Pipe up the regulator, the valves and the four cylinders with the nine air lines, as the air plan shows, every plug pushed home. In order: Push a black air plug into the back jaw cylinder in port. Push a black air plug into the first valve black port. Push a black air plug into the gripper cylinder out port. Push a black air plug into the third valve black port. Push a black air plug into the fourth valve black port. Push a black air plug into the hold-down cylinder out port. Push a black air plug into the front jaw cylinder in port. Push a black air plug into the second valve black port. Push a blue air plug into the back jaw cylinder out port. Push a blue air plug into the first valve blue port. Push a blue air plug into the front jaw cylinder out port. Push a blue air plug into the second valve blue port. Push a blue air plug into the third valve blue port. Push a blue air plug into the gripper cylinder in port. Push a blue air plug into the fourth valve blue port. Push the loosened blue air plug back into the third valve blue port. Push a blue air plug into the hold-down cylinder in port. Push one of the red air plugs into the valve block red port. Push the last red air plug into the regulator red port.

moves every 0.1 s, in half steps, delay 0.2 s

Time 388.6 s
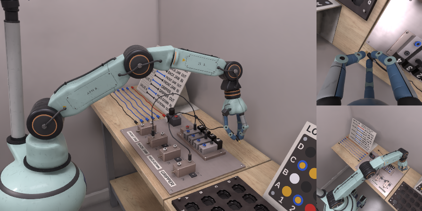C526 R572655509512597479457524587015t500481647i512506650m488508650e479579510

R476494503528506515500
R477494507528506515500
R477498507530506515500
R479500508530506515500
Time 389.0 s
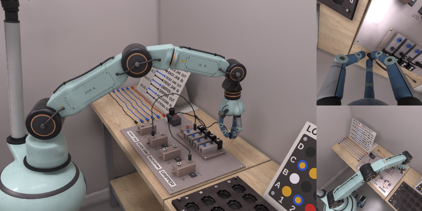C526 R566654510501600500461501592015t500481647i512506650m488508650e480578504

R481502506530506513500
R481506508530504513500
R481510508532504513500
R483514510529504511500
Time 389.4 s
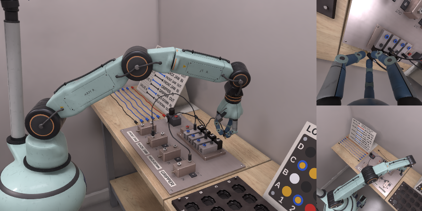C526 R561654513491597522466477591015t500481647i512506650m488508650e481579499

R481518510529502511500
R481520512530502513500
R483522512532504513500
R485522514529504511500
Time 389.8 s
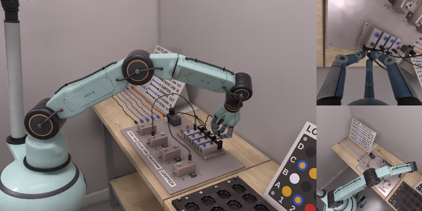C526 R557657516484589543471455584015t500481647i512506650m488508650e483582495

R489518509523502507500
R491514507517502506500
R494506505
R498502502502500502500
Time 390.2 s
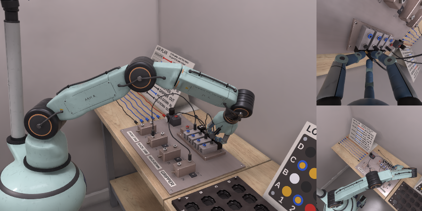C526 R554661519479577560477436574015t500481647i512506650m488507650e485586491

hold
hold
hold
hold
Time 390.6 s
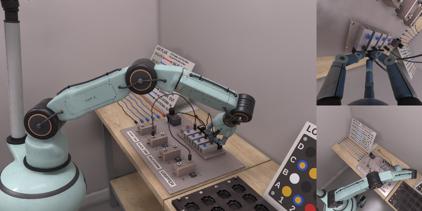C526 R554661519478576561477436573015t500481647i512506650m488507650e485587491

hold
hold
R500506498504498504500
R498512498509496507500
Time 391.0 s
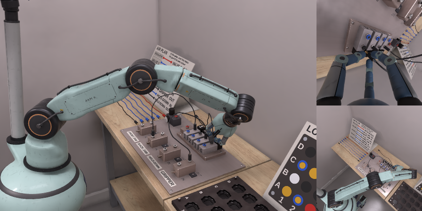C526 R554661519478576561478436573015t500481647i512506650m488507650e485587491

R500514498509496507500
R500512498509496507500
hold
R500504500
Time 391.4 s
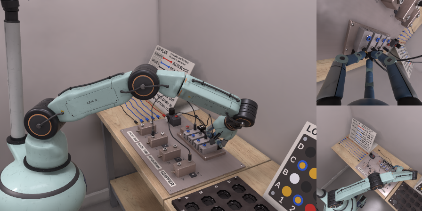C526 R553663519473572564479431569015t500481647i512506650m488507650e488594489

hold
hold
hold
hold
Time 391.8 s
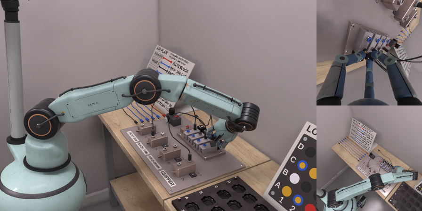C526 R553664519472571565479429568015t500481647i512506650m488507650e488595489

R500502502
R500504502
R500506502
R500506500
R498506500
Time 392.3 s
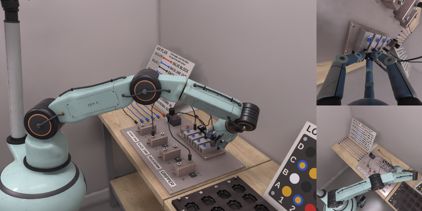C526 R553665519472571565479429568015t500481647i512506650m488507650e488595489

R498506500
R500506500
R500506500
hold
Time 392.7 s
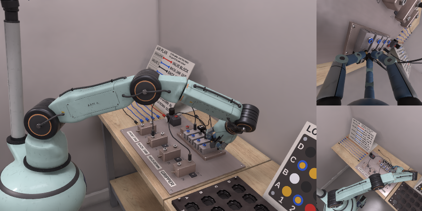C526 R553666519472571565479429568015t500481647i512507650m488508650e488595489

hold
hold
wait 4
R502504500
hold
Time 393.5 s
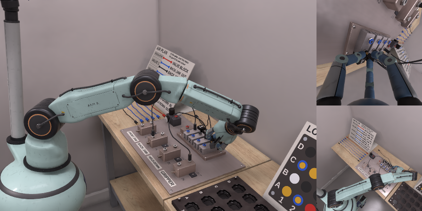C526 R553666519472571565479429568015t500481647i512507650m488509650e488595489

R502504502
hold
hold
R500502500
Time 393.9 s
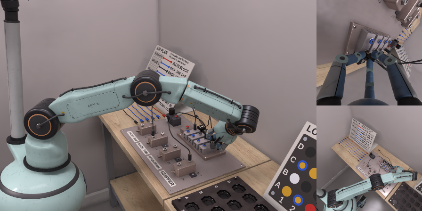C526 R553667519472570565479429568015t500481647i512507650m488509650e488596489

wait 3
Ri498499499m502499499
R500500500i499500500m501500500
Rt500498500i502501500m498501500
Rt500495500i504502500m496502500
Rt500493500i510506498m490505498
Rt500498500i508505497m492504498
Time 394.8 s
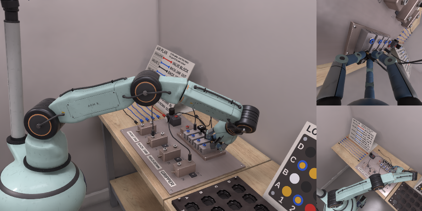C526 R553667519472571565479429568017t500480647i513508650m487509650e488596489

R500498502496498498500t500502500i504502497m496501498
R498498504489498495500i500500498m500499499
R498496504481500492500i498499499m502498499
R496496504477500491500
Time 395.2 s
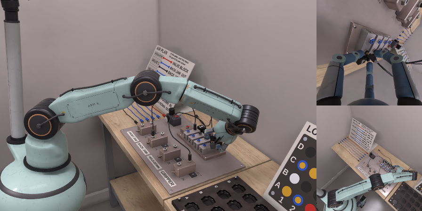C526 R553667520472572563478431569030t500478647i520512647m480512648e488594490

R497496506477498489500
R497498506477498489500
R499498506475500489500
R499496506475500491500
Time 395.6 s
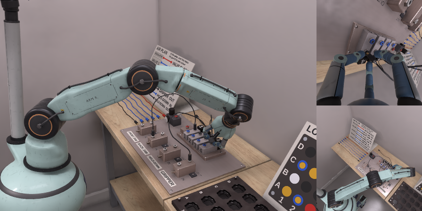C526 R553666520478583551473445579026t500479647i518511647m482511647e484585496

R497496506475500491500
R497498506475500489500
R499496506477498489500
R499496506477498489500
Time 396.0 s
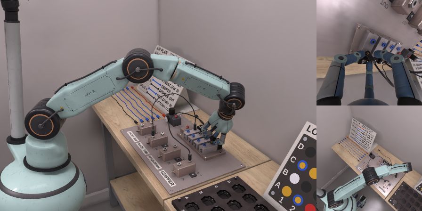C526 R552666521484593535469462587026t500479647i518511647m482511647e480577501

R499498506475500489500
R497498506475500491500
R497498508477498491500
R499498506477498491500
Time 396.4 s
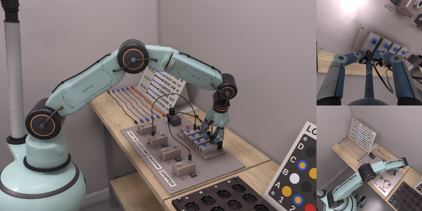C526 R552665522493599515466483593026t500479647i518511647m482511647e476572507

R499498506481500492500
R498500504485500494500
hold
hold
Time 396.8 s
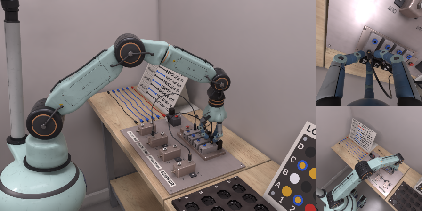C526 R552665523499600503465497594026t500479647i518511647m482511647e473569511

hold
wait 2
Rt500505500i496497500m505497500
hold
Rt500505500i496497500
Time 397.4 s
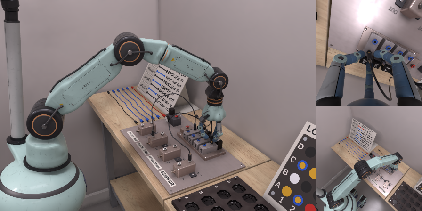C526 R552665523499600500465499594025t500480647i518511647m482510647e473569511

Rt500505500i495497500m505497500
Rt500505500i495497500m505497500
Rt500505500i495497500m505497500
Rt500505500i499500500m501499500
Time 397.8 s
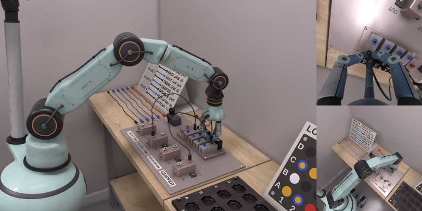C526 R552665523499600501465499594012t500487647i513507647m488507647e473569511

Rt500505498i492496496m508495496
R500500500t500514492i480489487m520489487
Rt500522485i471483477m530483476
Rt500523483i469482474m531482473
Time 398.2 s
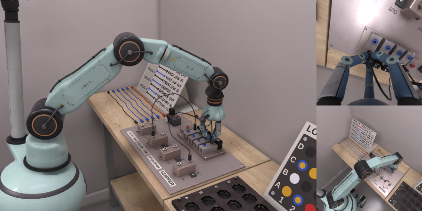C526 R552665523499600501465499594007t500490646i511506647m490506647e473569511

Rt500522485
Rm530484475
hold
hold
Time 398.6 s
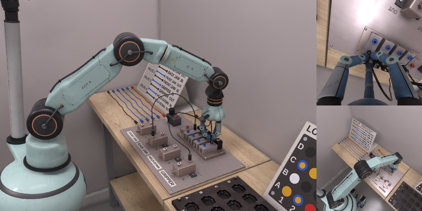C526 R552665523499600501465499594006t500491645i511506646m490505646e473569511

hold
R500502498
hold
R498504498
R498506498
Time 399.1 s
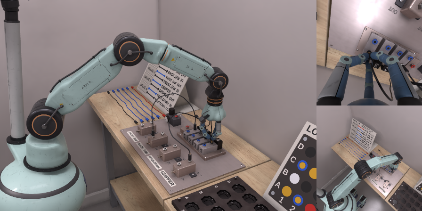C526 R552665523499600501465499594005t500491645i511506646m490505646e473569511

R498506498
R498508500i469483475m530485476
R500510500
R498512498
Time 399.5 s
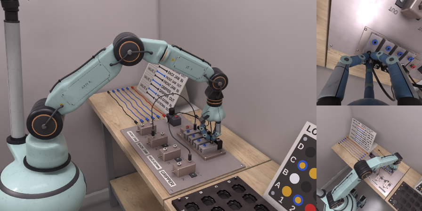C526 R552666523500600501465499594005t500491645i511506646m490505646e473569511

R498514498
R498514498
R498516500
R498520500t500521487m531486476
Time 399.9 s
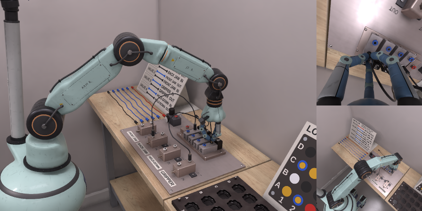C526 R552666523500600501465499594005t500491645i511506646m490505646e473569511

R498522500
R498524500t500521486i470483476m529484476
R498524500
hold
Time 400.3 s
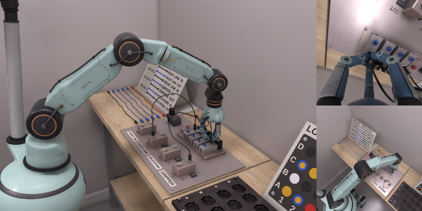C526 R552667523500600501465499594005t500491645i511506646m490505646e473570511

hold
hold
hold
hold
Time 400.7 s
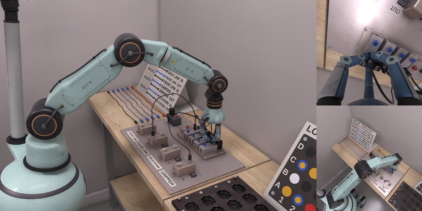C526 R552668523500600501465499594005t500490645i511505646m490504646e473570511

hold
R498510500
R498506500
R498502500
R498498500
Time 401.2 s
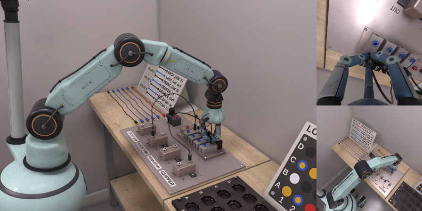C526 R552668523500600501465499594005t500490645i511505646m490504646e473570511

R498494498
R498492498
hold
R498492500
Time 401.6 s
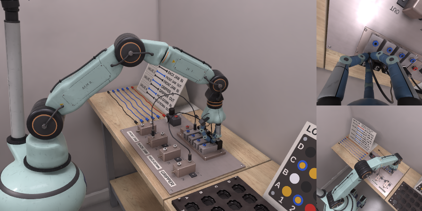C526 R552668523499600501465499594006t500490645i511505646m490504646e473570511

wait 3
R498494498t500512494i484491490m517492490
R498498498t500501500i499500500m501500500
Rt500498500i502501500m498501500
R498496500t500496500i503502500m497502500
R500482498t500493499i506503499m495504499
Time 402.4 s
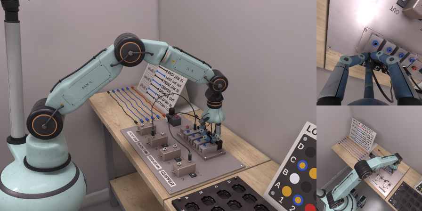C526 R552667522499600501465499594010t500488646i512507647m487506647e473570511

R502466496t500492500m495505499
R505448491t500494500m496504500
R508440485
R513436474t500500501i501501501
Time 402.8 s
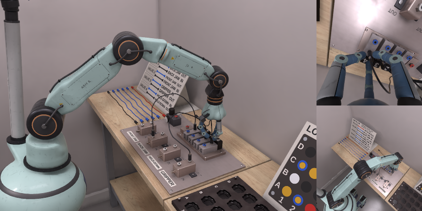C526 R552661522500600501465499594023t500480646i517509646m483510646e472568511

R517438468500502500500t500500501
R515444474500512500500
R512448483500522500500
R509452489498530500500
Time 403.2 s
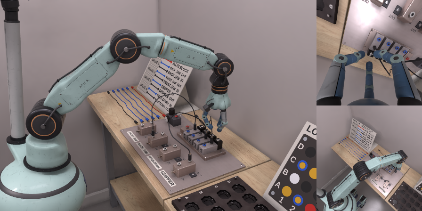C526 R556646515500600501471499596025t500480647i518510647m482510646e471566507

R505458493498532500500
R502476498500522500500
R500492500
hold
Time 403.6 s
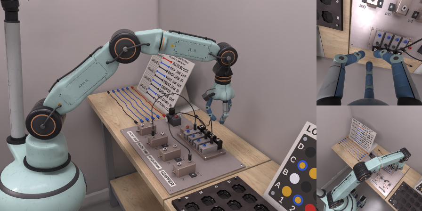C526 R556639514500600500488500599025t500480647i518510647m482510646e470565507

hold
R502488498500514500500
R504476498500530500500
R502478498500536500500
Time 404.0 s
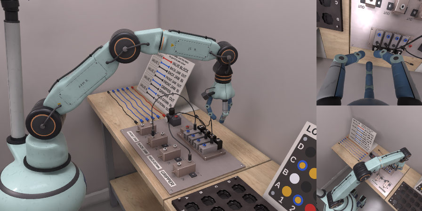C526 R557638514500600500492500600025t500480647i518510647m482510646e470565506

R500488500500536500500
R500490504500536500500
R499492508500538500500
R497494510500536500500
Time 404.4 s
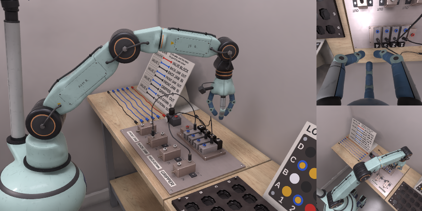C526 R557634514500600500523500597025t500480647i518510647m482510646e470565506

R498494514500536500500
R498492516500536500500
R498492518500536502500
R496494521500536500500
